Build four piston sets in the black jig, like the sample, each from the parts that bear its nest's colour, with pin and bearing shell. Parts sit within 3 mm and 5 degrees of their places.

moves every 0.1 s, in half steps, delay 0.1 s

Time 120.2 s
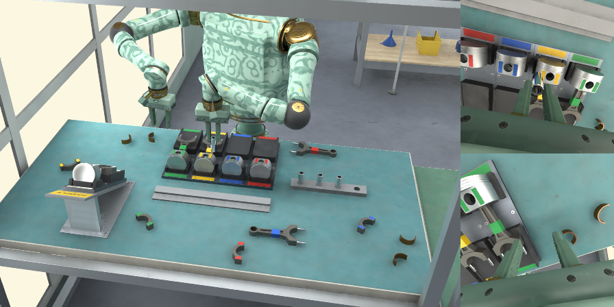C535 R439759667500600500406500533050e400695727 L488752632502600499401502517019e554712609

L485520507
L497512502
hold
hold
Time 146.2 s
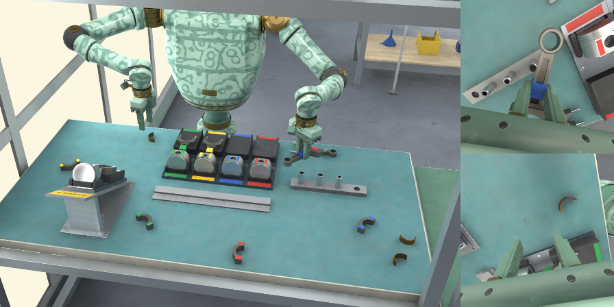C535 R425759667500600500534500594051e364688702 L565761623501600499435502576021e599719685

L414490562504468502500
L413494561503466500500
L413498561501468502500e483504485
L413502561501468502500e476510483
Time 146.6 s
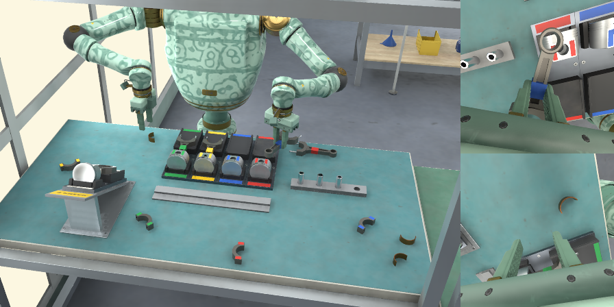C535 R425759667500600500534500594051e364688702 L549759634502600500420502560021e599718683

L414504562503468500500e470510475
L414504559503468500500e465510472
L414506559501468502500
L421506555501470502500
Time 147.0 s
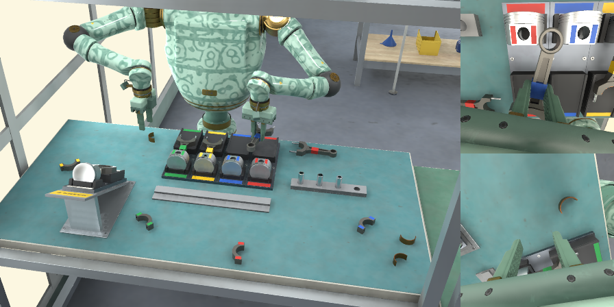C535 R425759667500600500534500594051e364688702 L528761648502600500407501536021e592720679

L428510551501472502500
L446520538501480502500
L464534523500488500500e471534508
L483548511500494500500
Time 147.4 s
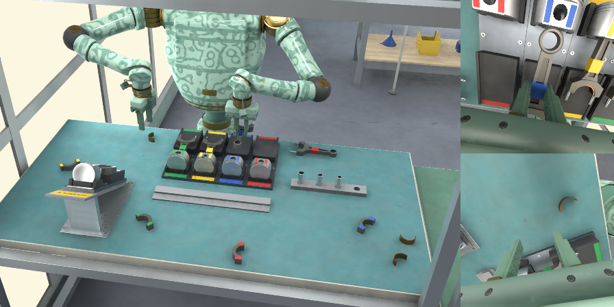C535 R425759667500600500534500594051e364688702 L514765657501600500402501518021e583723674

L494556505
L498544501
L500526500
L502510499
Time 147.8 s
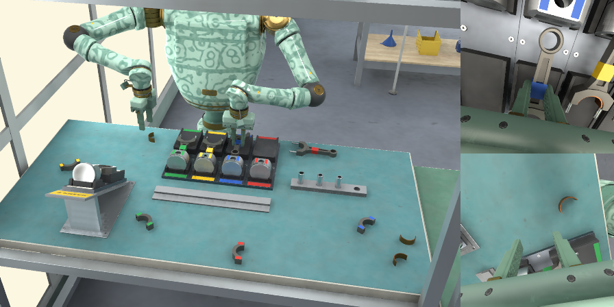C535 R425759667500600500534500594051e364688702 L513776658502600500401502517021e580731679

L501502502
L501498502500498500500
hold
hold
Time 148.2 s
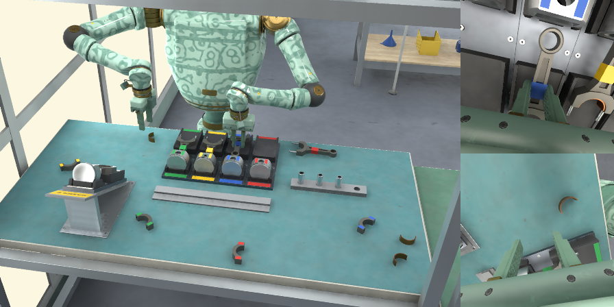C535 R425759667500600500534500594051e364688702 L513777658501600500401501516021e580732680

hold
L500500497
L499502496498502497500
L499504496
L499504496498500497500
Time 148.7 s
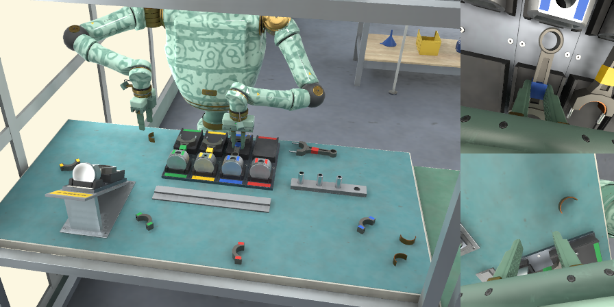C535 R425759667500600500534500594051e364688702 L513778658503600499401503517021e580732680

L499502498
L497500500
hold
L498498501
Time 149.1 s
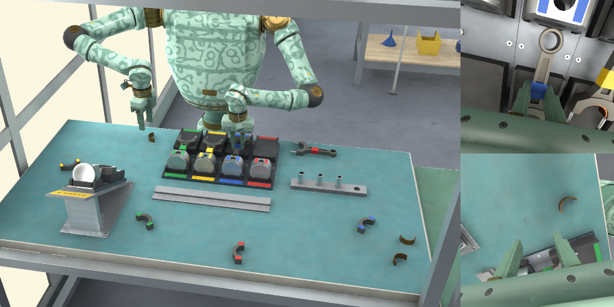C535 R425759667500600500534500594051e364688702 L512779657504600498401504516021e579733680

L499500498501500504500
L500502497501500507500
L501502494
L499498493501500502500
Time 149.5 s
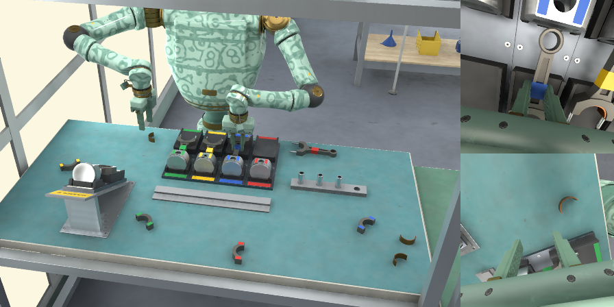C535 R425759667500600500534500594051e364688702 L512779657501600499401501516021e579733681

L498496491501500502500
L497498490
L499498488
L499496488
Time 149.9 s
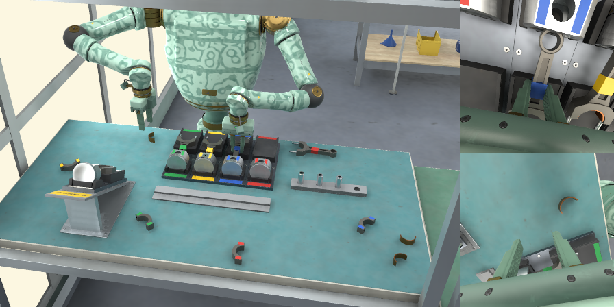C535 R425759667500600500534500594051e364688702 L512780654500600500401500517021e579733681

L498496491
L498496491e494506502
L500496490e494506502
L500496490e496500498
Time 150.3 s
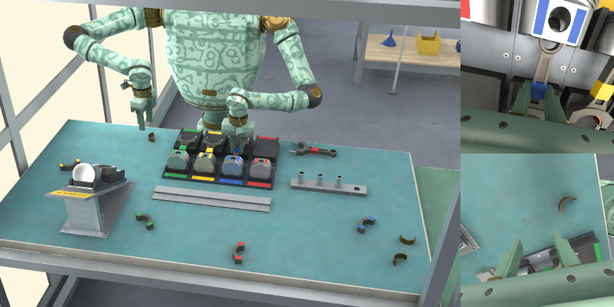C535 R425759667500600500534500594051e364688702 L511780652500600500401500517021e578734681

L497496490e496498495
L497496490e496498495
L497496490e496498495
L498496491e496498495
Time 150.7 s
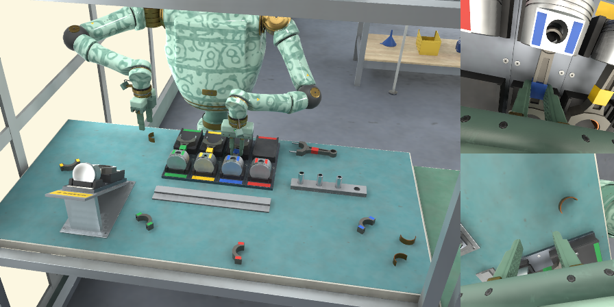C535 R425759667500600500534500594051e364688702 L511780650500600500401500516021e577734680

L498496491e498500497
L500496490e498498497
L499496493e500498497
Le502500499
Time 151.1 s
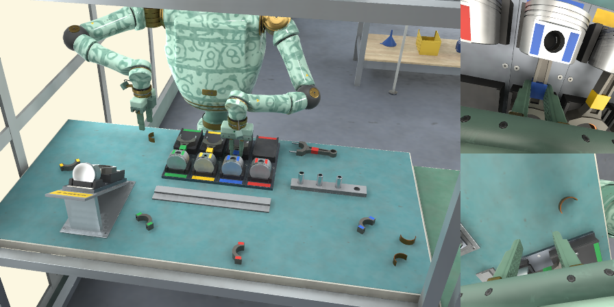C535 R425759667500600500534500594051e364688702 L511780648500600500401500517021e576734679

hold
hold
L500496500500500500500
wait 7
L500496500500500500524
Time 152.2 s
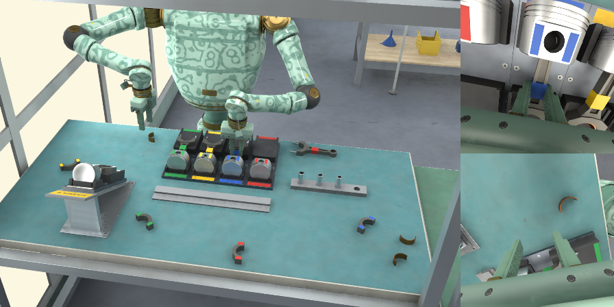C535 R425759667500600500534500594051e364688702 L511780648500600500401500516021e575734679

L500500500
hold
hold
hold
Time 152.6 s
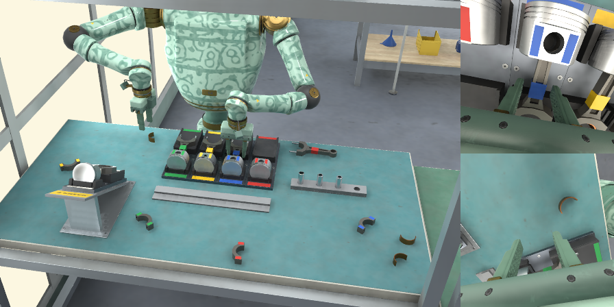C535 R425759667500600500534500594051e364688702 L511780648500600500401500516045e575734679

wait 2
L501496502500500500507
L500486500497500500500
L500474500
L507462502500496500500
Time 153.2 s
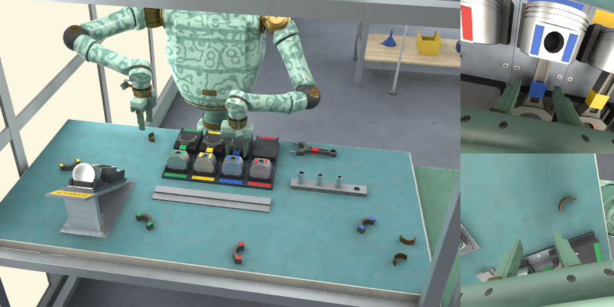C535 R425759667500600500534500594051e364688702 L511779648500600499401500516052e576733678

L518454506500490500500
L540464512500480500500
L564478516502468499500
L580488521503456500500e573476534
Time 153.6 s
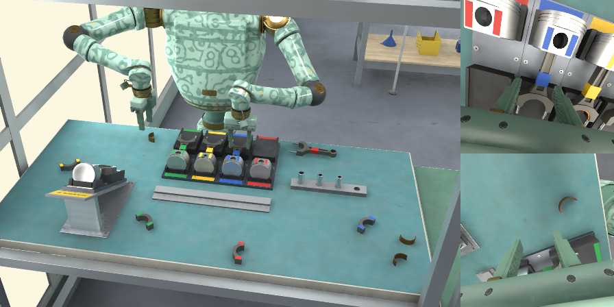C535 R425759667501600500534500594051e364688702 L515770649500600498400500508052e581727676

L589490522501452502500e578474548
L591494525500450500500e579466552
L591498525502450499500e576458555
L590502524502450499500e573452557
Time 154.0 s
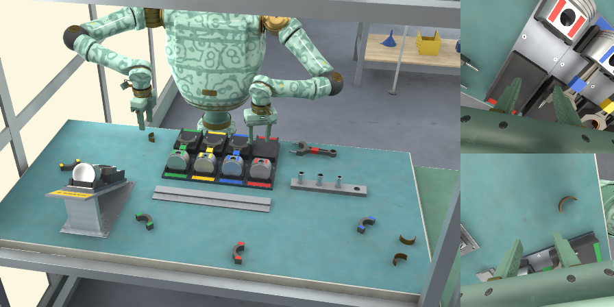C535 R425759667501600500534500594051e364688702 L534768653500600498404500473052e598721686

L590504524502450499500e570444560
L591508522502450499500e567436562
L590510524501450502500
L590512524501450502500
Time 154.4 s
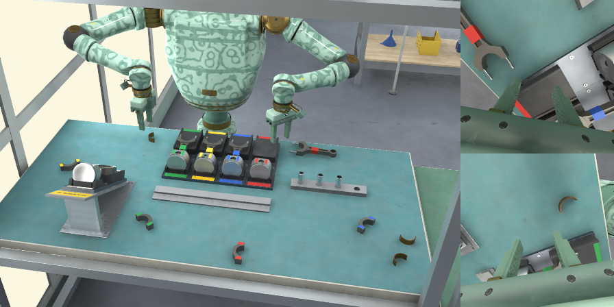C535 R425759667501600500534500594051e364688702 L554769658501600499421500439052e614709699

L590512524502450499500
L589514522502452499500
L586516522500454500500
L573514519500460500500
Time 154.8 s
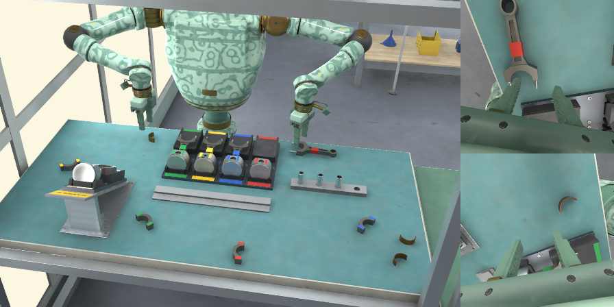C535 R425759667500600500534500594051e364688702 L574772663501600500449501414052e623688708

L558512516500466500500
L540508512500476500500
L525504509501486502500
L512500503
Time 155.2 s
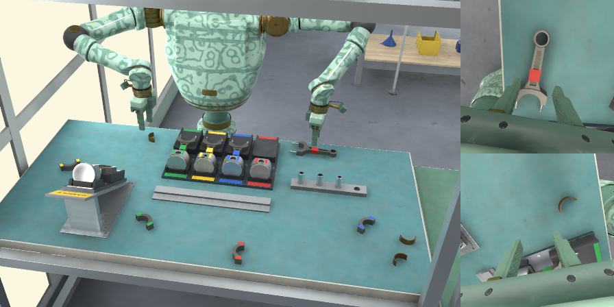C535 R425759667500600500534500594051e364688702 L587775667501600500472500404052e623674710

hold
hold
hold
L498504501
L497510502
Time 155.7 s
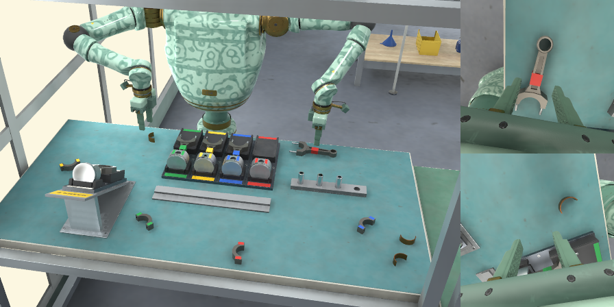C535 R425759667500600500534500594051e364688702 L589775667501600500475500403052e623673710

L494520502
L492530503
L494538502
L494540502
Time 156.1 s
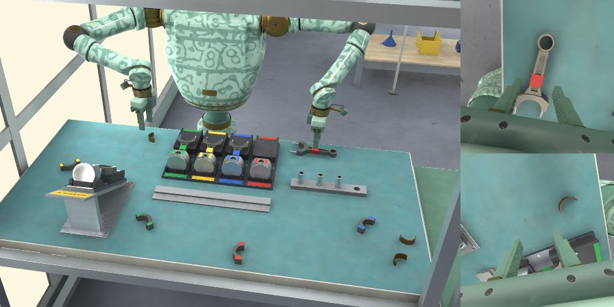C535 R425759667500600500534500594051e364688702 L588778667501600500474500403052e623677709

L497536502
L498528501499500498500
L498518501
L500510500
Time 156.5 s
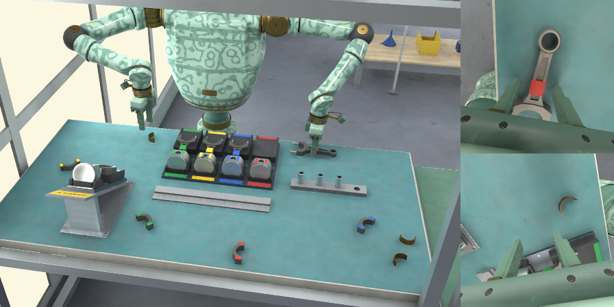C535 R425759667500600500534500594051e364688702 L587787668501600500474501403052e623686710

L500504500
hold
hold
L500500500500500500460
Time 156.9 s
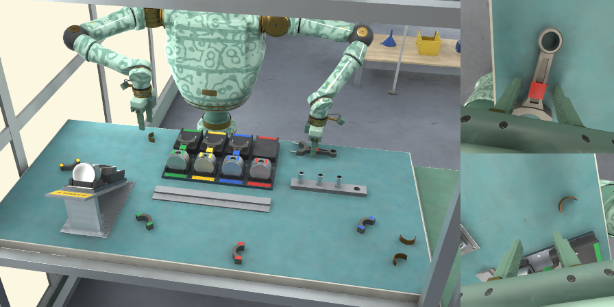C535 R425759667500600500534500594051e364688702 L587789668502600500475500403052e623687710

L500500500500500500460
L500498500500500500460
L500498500500500500479
hold
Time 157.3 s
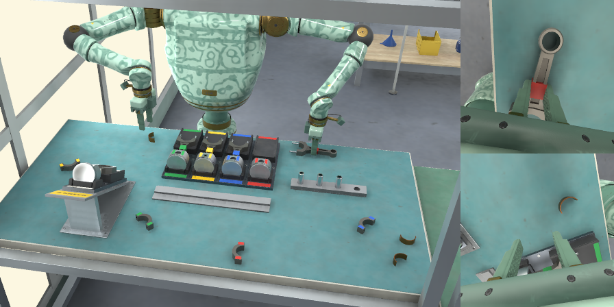C535 R425759667500600500534500594051e364688702 L587789668502600500475501403021e623687710

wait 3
L500488500
L497474500500502500500
L486456498500512500500
L473440495500522500500
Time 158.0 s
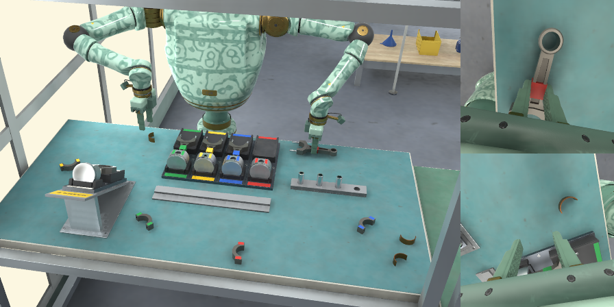C535 R425759667500600500534500594051e364688702 L587786668502600500474501403021e623685709

L459434489500534500500
L448438485500546500500
L438450483500554500500
L432462482501560502500
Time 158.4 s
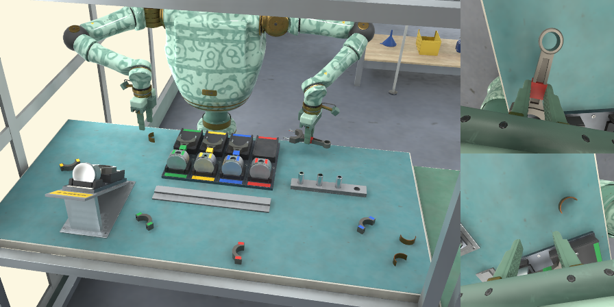C535 R425759667500600500534500594051e364688702 L578773666502600500451501413021e623683709

L428472480501562502500
L427476478498562501500
L428478480498560501500
L427480481500562500500
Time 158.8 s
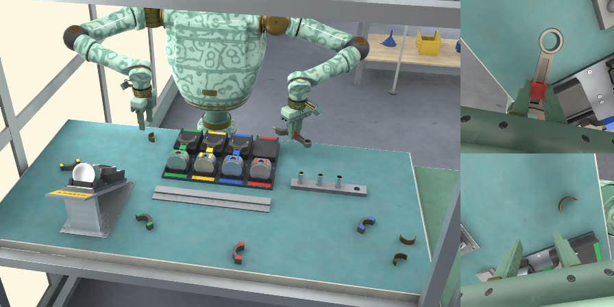C535 R425759667500600500534500594051e364688702 L563767661501600500417501444021e619699704

L428482480500562500500
L428484480500560500500
L435490482500554500500
L445496485500546500500
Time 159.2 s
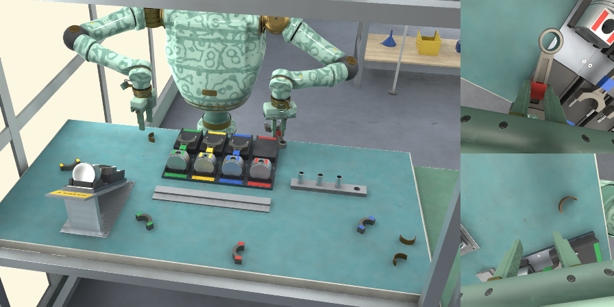C535 R425759667500600500534500594051e364688702 L547763657501600500401501488021e609713693

L463514491500532500500
L476534496500520500500
L489548499
L497552500498502501500
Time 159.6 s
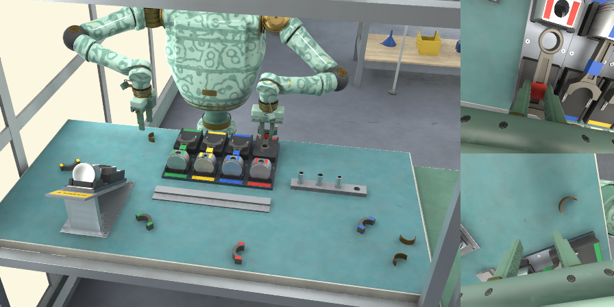C535 R425759667500600500534500594051e364688702 L538767654501600500401501515021e601720688

L500540500
L501524502e494518515
L501510502
hold
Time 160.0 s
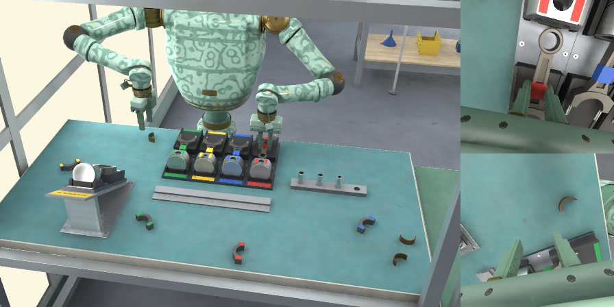C535 R425759667500600500534500594051e364688702 L537776654501600500401501516021e599726691

hold
L500498500502500499500
L500500500500500497500
L499502498501500494500
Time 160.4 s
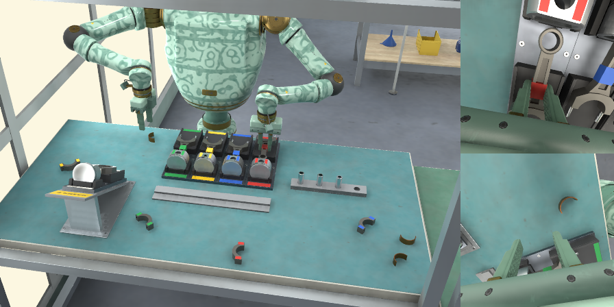C535 R425759667500600500534500594051e364688702 L537777654502600500401502516021e598726691

L500504497501500494500
L500506497501500494500
L499504498
L499500498
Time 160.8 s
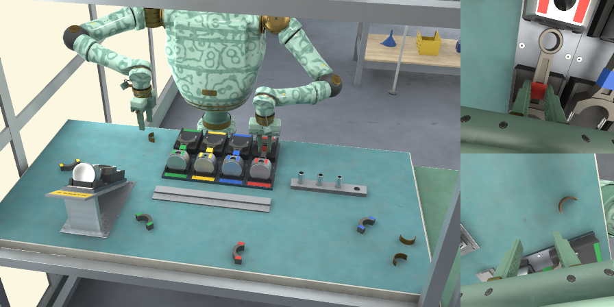C535 R425759667500600500534500594051e364688702 L537779653506600501401506516021e597727690

hold
L497498500
L497500500501500504500
L500502497501500507500
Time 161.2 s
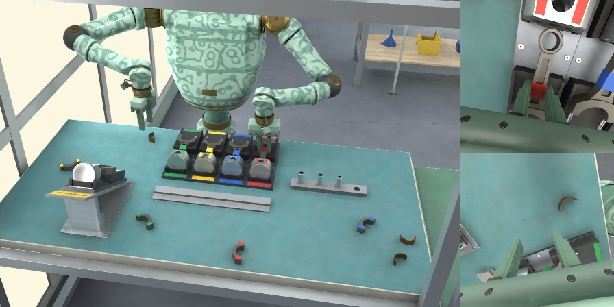C535 R425759667500600500534500594051e364688702 L537779653505600501402505517021e596727690

L501500494501500507500
L499498493
L498498491
L498498491
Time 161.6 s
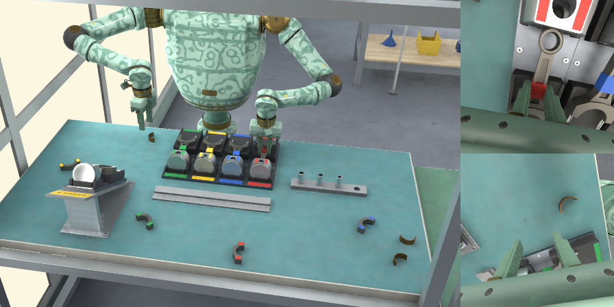C535 R425759667500600500534500594051e364688702 L537780651501600501401501517021e597727691

L498498491
L500498490
L500496490
L497496490
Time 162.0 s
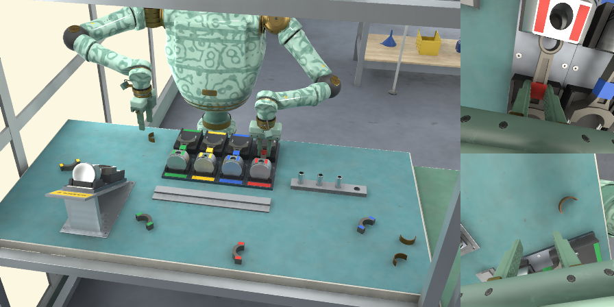C535 R425759667500600500534500594051e364688702 L537780649501600501401501517021e595728690

L497498490
L498498491
L498496491
L498496491
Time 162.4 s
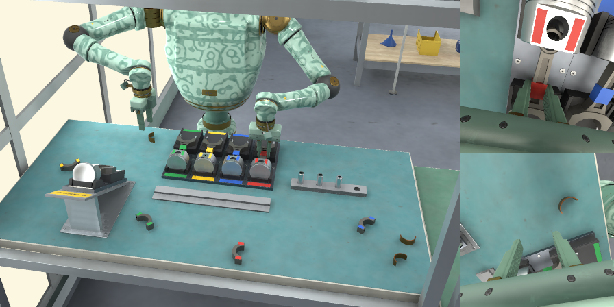C535 R425759667500600500534500594051e364688702 L536780647501600501401501517021e594728688

L498498491
L500498490
L500498490
L498496491
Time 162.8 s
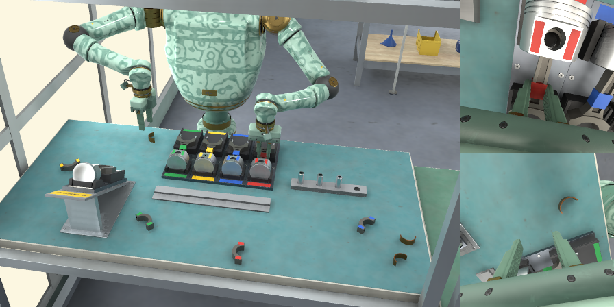C535 R425759667500600500534500594051e364688702 L536780645501600501401501517021e593728687

L498496494
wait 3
L500498500500500500500
hold
hold
